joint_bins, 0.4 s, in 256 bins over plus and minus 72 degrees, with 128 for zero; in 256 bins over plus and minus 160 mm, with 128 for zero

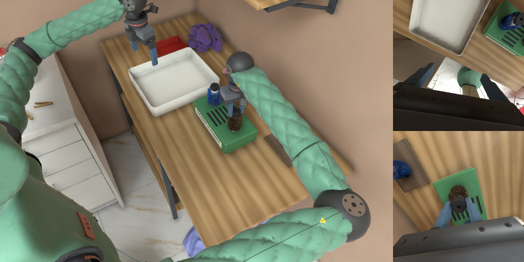R joints 81 22 -81 96 -98 96 6, 767 62 163, 0 0 -100, -92 38 0, 34. L joints 64 65 -43 120 92 -115 52, 631 393 313, 0 0 -100, 0 -100 0, 110. Torso joints 652. Camera 191 -406 974, 40 48 -78, 74 -67 -4

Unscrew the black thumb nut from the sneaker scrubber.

130 128 125 128 130 126 58 73 128 128 128 128 128 128 128 255 128
